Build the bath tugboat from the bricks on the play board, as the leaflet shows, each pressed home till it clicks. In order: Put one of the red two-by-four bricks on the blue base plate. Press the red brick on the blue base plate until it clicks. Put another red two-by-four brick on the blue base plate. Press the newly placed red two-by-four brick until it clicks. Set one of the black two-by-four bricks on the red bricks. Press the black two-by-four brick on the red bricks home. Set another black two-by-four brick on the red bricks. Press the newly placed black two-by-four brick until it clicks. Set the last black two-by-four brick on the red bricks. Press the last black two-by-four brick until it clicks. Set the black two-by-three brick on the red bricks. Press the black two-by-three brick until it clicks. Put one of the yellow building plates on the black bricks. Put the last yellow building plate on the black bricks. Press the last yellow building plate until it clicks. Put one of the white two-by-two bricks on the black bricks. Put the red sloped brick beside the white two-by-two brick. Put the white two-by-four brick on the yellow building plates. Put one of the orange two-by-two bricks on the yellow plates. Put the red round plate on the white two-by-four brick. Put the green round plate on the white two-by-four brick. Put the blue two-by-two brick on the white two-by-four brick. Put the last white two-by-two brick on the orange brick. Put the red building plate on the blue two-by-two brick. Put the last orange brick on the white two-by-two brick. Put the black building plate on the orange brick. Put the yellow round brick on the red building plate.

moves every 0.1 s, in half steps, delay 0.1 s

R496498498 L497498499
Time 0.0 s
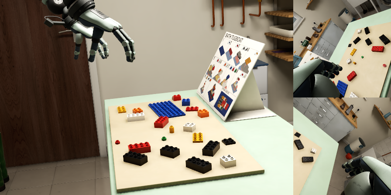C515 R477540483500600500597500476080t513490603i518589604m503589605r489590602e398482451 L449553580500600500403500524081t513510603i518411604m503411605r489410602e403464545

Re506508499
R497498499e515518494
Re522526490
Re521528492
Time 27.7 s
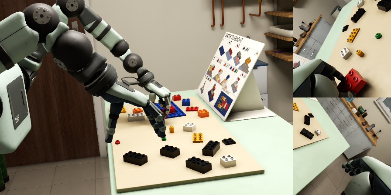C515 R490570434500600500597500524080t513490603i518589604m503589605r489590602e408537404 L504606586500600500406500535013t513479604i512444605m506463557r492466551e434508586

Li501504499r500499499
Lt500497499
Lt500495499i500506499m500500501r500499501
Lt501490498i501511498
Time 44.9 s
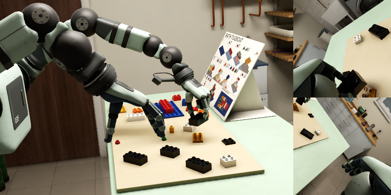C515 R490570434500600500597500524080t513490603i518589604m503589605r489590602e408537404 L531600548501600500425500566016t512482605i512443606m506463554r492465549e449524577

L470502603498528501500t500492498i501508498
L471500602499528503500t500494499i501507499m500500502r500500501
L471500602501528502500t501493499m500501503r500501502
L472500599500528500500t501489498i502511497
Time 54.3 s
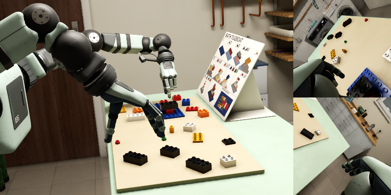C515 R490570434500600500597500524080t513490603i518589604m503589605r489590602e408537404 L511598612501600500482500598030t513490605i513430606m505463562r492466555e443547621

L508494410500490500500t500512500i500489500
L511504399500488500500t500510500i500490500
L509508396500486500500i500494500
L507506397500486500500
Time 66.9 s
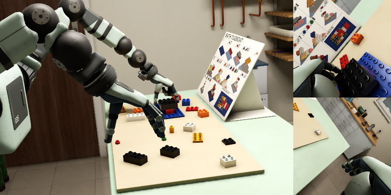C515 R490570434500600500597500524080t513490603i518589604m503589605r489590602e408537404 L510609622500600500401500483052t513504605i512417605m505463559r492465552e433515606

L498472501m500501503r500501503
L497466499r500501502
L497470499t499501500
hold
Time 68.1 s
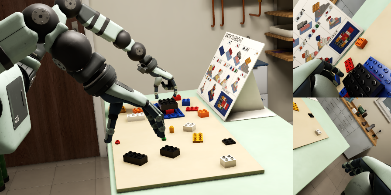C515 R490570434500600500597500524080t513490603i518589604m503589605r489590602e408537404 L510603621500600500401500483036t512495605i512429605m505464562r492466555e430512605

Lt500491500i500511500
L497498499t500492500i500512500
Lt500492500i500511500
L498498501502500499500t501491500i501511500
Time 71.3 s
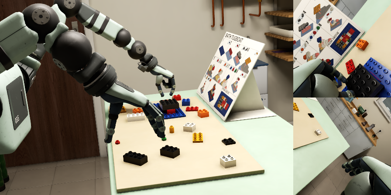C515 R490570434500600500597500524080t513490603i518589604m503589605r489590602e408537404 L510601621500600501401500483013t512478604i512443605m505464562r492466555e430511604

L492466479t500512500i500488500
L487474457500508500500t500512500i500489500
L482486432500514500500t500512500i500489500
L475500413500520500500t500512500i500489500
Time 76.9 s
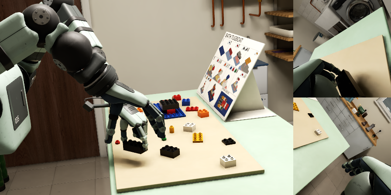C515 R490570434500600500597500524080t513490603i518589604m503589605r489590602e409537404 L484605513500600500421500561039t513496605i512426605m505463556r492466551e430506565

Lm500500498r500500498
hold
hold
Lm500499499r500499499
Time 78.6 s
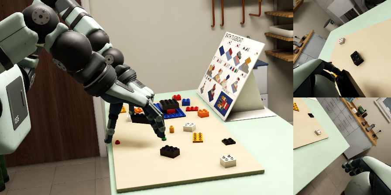C515 R490570434500600500597500524080t513490603i518589604m503589605r489590602e409537404 L491597545500600500410500543040t513496605i512426605m505463552r492464547e424501585

L517494606500480500500t500479498
L519494605500480500500
L518492607502480499500
L516492608502480499500
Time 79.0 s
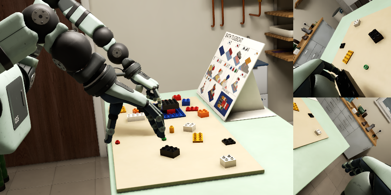C515 R490570434500600500597500524080t513490603i518589604m503589605r489590602e409537404 L495596568500600500404500529039t512496605i512426605m505463552r492464547e421502597

L520492611500478500500
L521494608500480500500
L524494609500480500500
L523492607500480500500
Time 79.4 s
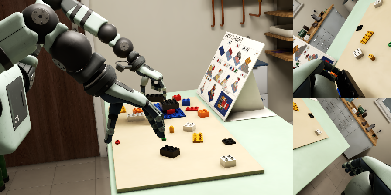C515 R490570434500600500597500524080t513490603i518589604m503589605r489590602e409537404 L500595594500600500401500513039t512496604i512425605m505463552r492464547e418505608

L521494604502480499500
L518496603502480499500
L519506600500480500500
L520518595500480500500
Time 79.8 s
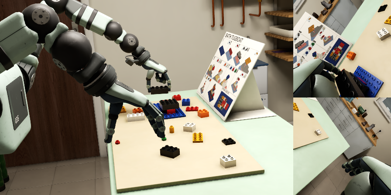C515 R490570434500600500597500524080t513490603i518589604m503589605r489590602e409537404 L504594614500600500400500500039t512496604i512425605m505463552r492464547e419508612

L515542570500482500500
L509558539502484499500
L503554517502490499500
L500536504e514524513
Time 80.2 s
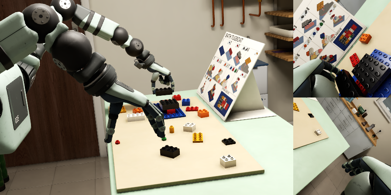C515 R490570434500600500597500524080t513490603i518589604m503589605r489590602e409537404 L508602629499600500401499486039t512496604i512425605m505463552r492464547e424515617

L497518499e506514510
L497506499
hold
hold
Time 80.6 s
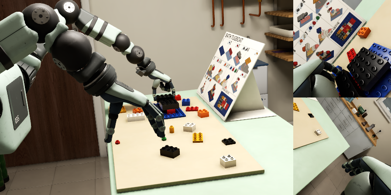C515 R490570434500600500597500524080t513490603i518589604m503589605r489590602e408537404 L508608630500600500401500485039t512496604i512425605m505463552r492464547e426518619

hold
hold
L499498498
hold
hold
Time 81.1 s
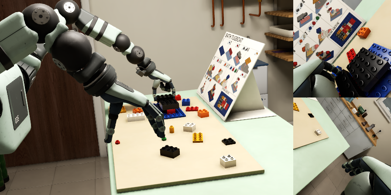C515 R490570434500600500597500524080t513490603i518589604m503589605r489590602e408537404 L508608630500600500401500485039t512496604i512425605m505463552r492464547e426518619

hold
L503502498497498499500
L510506497
hold
hold
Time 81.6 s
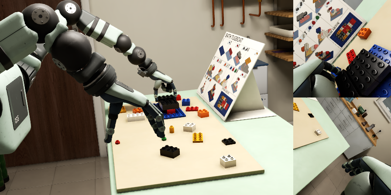C515 R490570434500600500597500524080t513490603i518589604m503589605r489590602e408537404 L510609629500600499401500484039t512496604i512425605m505463552r492464547e427519618

hold
hold
L497500499
L499502498
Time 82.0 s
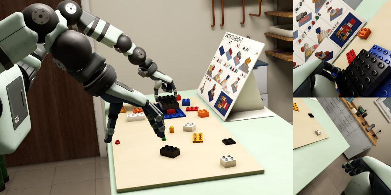C515 R490570434500600500597500524080t513490603i518589604m503589605r489590602e408537404 L510609629500600499401500484039t512496604i512425605m505463552r492464547e427519618

L499504498
L499504498
hold
hold
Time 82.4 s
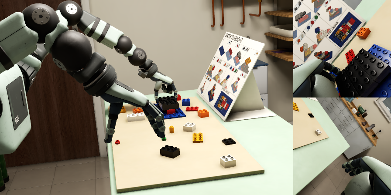C515 R490570434500600500597500524080t513490603i518589604m503589605r489590602e408537404 L510609629500600499401500484039t511496604i512425605m505463552r492464547e428519618

Lt502485500i502515500
Lt501495500i501505500
Lt500501500i500499500
hold
Lt500501500
Li500499500
Lt500503500i500498500
Lt500507500i500493500m500501503r500501502
Lm500501506r500501504
Lt501504500m500501507r500501504
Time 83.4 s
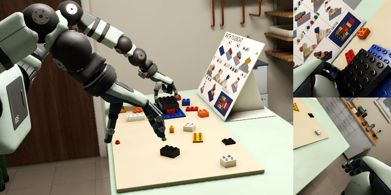C515 R490570434500600500597500524080t513490603i518589604m503589605r489590602e408537404 L510610629500600499401500484047t512501604i512420605m505463553r492464547e428519618

Lm500500505r500501505
L498488501m500500504r500501504
L498478501r500501504
L497468499i501500500m500500502r500500502
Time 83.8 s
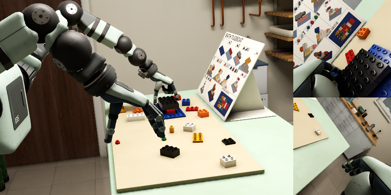C515 R490570434500600500597500524080t513490603i518589604m503589605r489590602e408537404 L510609629500600499401500484053t512505604i512416605m505464560r492466553e428519618

L497468499
L498478501
L498492501
hold
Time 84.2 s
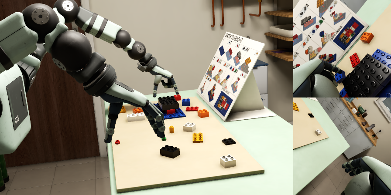C515 R490570434500600500597500524080t513490603i518589604m503589605r489590602e408537404 L510603629500600499401500484052t513505604i513416605m505464562r492466555e425516617

hold
Lt500496500i500504500
Lt500493500i500507500
Lt500490500i500509500
L498500501t500489500i500510500
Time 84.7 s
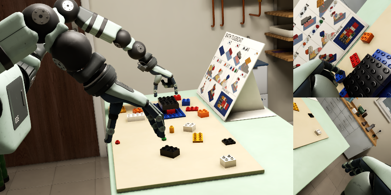C515 R490570434500600500597500524080t513490603i518589604m503589605r489590602e408537404 L510603629500600499401500484044t513500605i513422605m505464562r492466555e425516617

Lt500489500i500510500
Lt500489500i500511500
Lt500490500i500511500
Lt500491500i500511500
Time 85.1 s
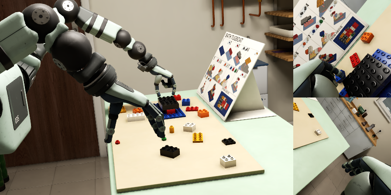C515 R490570434500600500597500524080t513490603i518589604m503589605r489590602e408537404 L510603629500600499401500484023t513486605i513436606m505464562r492466555e426517617

Lt500492500i500511500
L498498501502500499500t500491500i500512500
Lt500490500i500506500
L498500501t500496500i500505500
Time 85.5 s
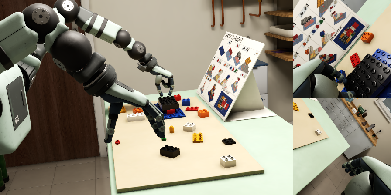C515 R490570434500600500597500524080t513490603i518589604m503589605r489590602e408537404 L510603629500600500401500484008t513477605i513448606m505464562r492466555e426516617

L497506499t500496500
L497512499t500498499i501504499
L498512501t501491498i502509497m500500499r500500499
L498510501t500498500i500500499m500499500r500500501
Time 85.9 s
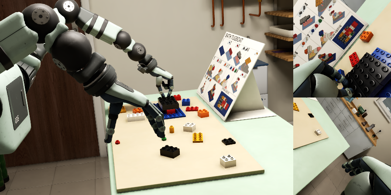C515 R490570434500600500597500524080t513490603i518589604m503589605r489590602e408537404 L510605629500600500401500484001t513472604i514452605m505464562r492466555e426517617

L497512502i500501500
L496518500t500494498i501505498r500500499
L496524500t501490496i502510496m500500497r500500497
L496528500499500503500t500489496
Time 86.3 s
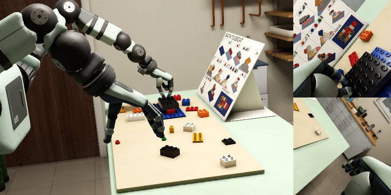C515 R489570434500600500597500524080t513490603i518589604m503589605r489590602e409537404 L510606629501600500401501484000t514470604i514453605m505463562r492466555e427518618

Lt500490497i501510497r500500498
Lt500486495i502514495m500500497r500500498
L497510499t501485494i503515494r500500498
L501494502t500503502i499493502m500500504r500500503
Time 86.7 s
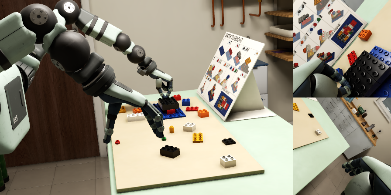C515 R489570434500600500597500524080t513490603i518589604m503589605r489590602e409537404 L509607628500600500401500484000t513467603i514459603m505463557r492466552e427518618

L501482502t500504502m500500505
L497502502m500500504
hold
R496498500 L496506500
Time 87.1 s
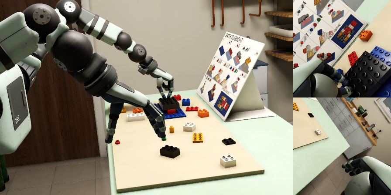C515 R490570434500600500597500524080t513490603i518589604m503589605r489590602e409537404 L510606629500600500401500484000t513470605i514454605m505463562r492466555e427517617

Li500497501
hold
L498502501t500502500i499494501
L498496501t500507500i499490501
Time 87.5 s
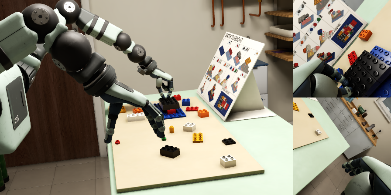C515 R490570434500600500597500524080t513490603i518589604m503589605r489590602e409537404 L510606629500600500401500484000t513470605i514453605m505463562r492466555e427518617

L500488500t500512499i498484500
L500478500t500513500i499481500
L497470495t500516499i499482499
L495464484t500511500i500491500
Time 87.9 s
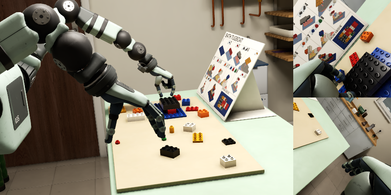C515 R490570434500600500597500524080t513490603i518589604m503589605r489590602e409537404 L510602628500600500401500484023t513484604i512433605m505463562r492466555e425516616

L496464465t500510500i500494500
L498474437500502500500t500509501i500494501
L497486411t500510500i500492500
L495496396500502500500t500509500i500492500
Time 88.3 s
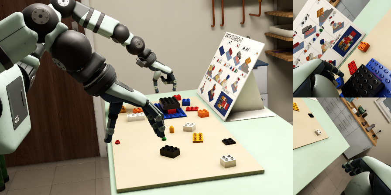C515 R490570434500600500597500524080t513490603i518589604m503589605r489590602e408537404 L509597619500600500401500484037t512494605i512426605m505463562r492466555e424512613

L497500391
L498502393500502500500
L498504393
L500504392500502500500
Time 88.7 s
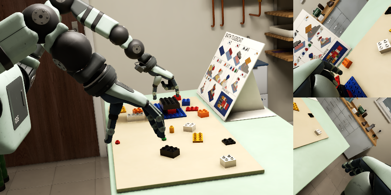C515 R490570434500600500597500524080t513490603i518589604m503589605r489590602e409537404 L509597592500600500401500486048t513502604i512419605m505463562r492466555e428507598

L499502390500504500500
L496502389
L496504389
L498506388498502501500
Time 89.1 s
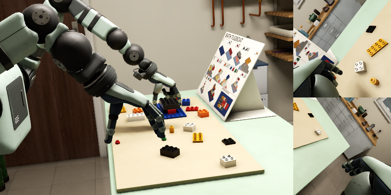C515 R490570434500600500597500524080t513490603i518589604m503589605r489590602e409537404 L510598571500600500401500487048t513502604i512419605m505463562r492466555e431506587

L499506390
L499502390500502500500
L497502391500502500500
L495502392499504498500
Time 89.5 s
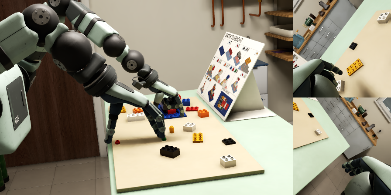C515 R490570434500600500597500524080t513490603i518589604m503589605r489590602e409537404 L510599546499600500401499489048t513502604i512419605m505463562r492466555e434508571

L494506397
L494510406e516532447
L496516421500502500500e525536467
L498522453e528536484
